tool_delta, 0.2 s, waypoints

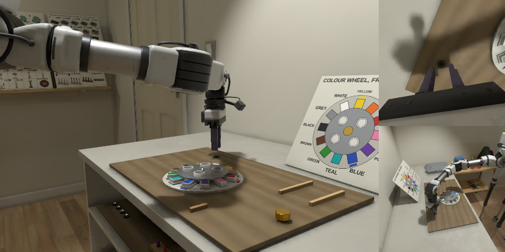R 81 222 1002, 0 100 -1, -29 -1 -96, 33. Base. Camera 273, 0 15 99, 100 3 0

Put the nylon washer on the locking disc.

R501498504501501500500 B500500500
